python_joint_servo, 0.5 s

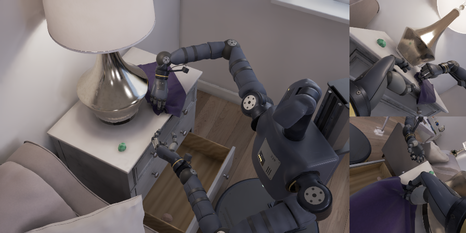R joints 40 98 -39 97 -49 71 102, 418 -469 757, 15 -4 -99, 32 95 1, 0, tips 16 38 125, 24 50 125, 7 49 127, -10 42 56, -22 41 51. L joints 70 4 -97 90 124 21 32, 439 -293 774, -33 -94 1, -94 32 -11, 43, tips 15 -18 124, 24 -76 125, 7 -76 125, -10 -40 66, -21 -39 60. Torso joints 409. Camera 692 661 2007, -19 -63 -75, -96 28 1
right.servo_j([0.694, 1.715, -0.678, 1.686, -0.861, 1.246, 1.772])
right.gripper.move(0.000)
right.move_thumb(0.016, 0.038, 0.125)
right.move_index(0.024, 0.050, 0.125)
right.move_middle(0.007, 0.049, 0.127)
right.move_ring(-0.010, 0.042, 0.056)
right.move_little(-0.022, 0.041, 0.051)
left.servo_j([1.228, 0.074, -1.695, 1.575, 2.157, 0.358, 0.563])
left.gripper.move(0.043)
left.move_thumb(0.015, -0.018, 0.124)
left.move_index(0.024, -0.076, 0.125)
left.move_middle(0.007, -0.076, 0.125)
left.move_ring(-0.010, -0.040, 0.066)
left.move_little(-0.021, -0.039, 0.060)
torso.move(0.409)

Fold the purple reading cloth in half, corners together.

right.servo_j([0.747, 1.890, -0.673, 1.828, -0.773, 1.168, 1.892])
right.move_thumb(0.016, 0.058, 0.118)
right.move_index(0.022, 0.042, 0.122)
right.move_middle(0.005, 0.039, 0.121)
right.move_ring(-0.010, 0.043, 0.055)
right.move_little(-0.022, 0.042, 0.051)
left.servo_j([1.228, 0.074, -1.695, 1.576, 2.157, 0.359, 0.563])
left.move_middle(0.007, -0.077, 0.125)
